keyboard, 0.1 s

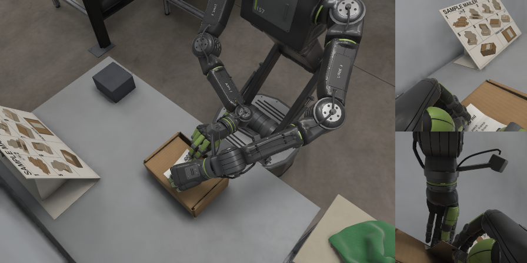R -29 911 468, -65 48 -59, -40 -88 -27, 0, tips 15 43 123, 23 53 125, 6 55 124, -10 42 56, -22 42 51. L -85 923 418, -30 91 28, 92 19 34, 0, tips 13 -48 121, 21 -51 126, 2 -47 124, -12 -48 119, -28 -53 109. Base. Camera 1801, -2 85 53, 100 2 0

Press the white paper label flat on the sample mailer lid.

R> a1 r3 s1 thumb 0 -3 1 index 0 2 0 middle 0 2 1
